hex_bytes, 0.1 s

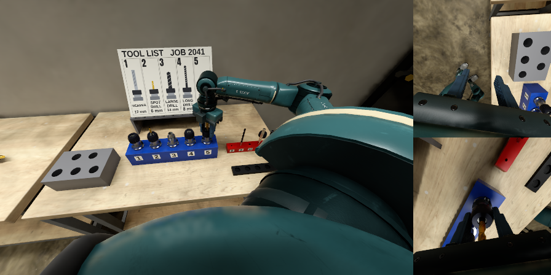R 2 399 423, 0 100 0, 76 0 -65, 40. L -502 286 102, 0 100 0, 17 0 99, 50. Base. Head -40 46. Camera 1338, 0 72 70, 100 0 0

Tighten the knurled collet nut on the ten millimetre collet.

800800800801802A54AFC8008008008008008008BF800800800800800
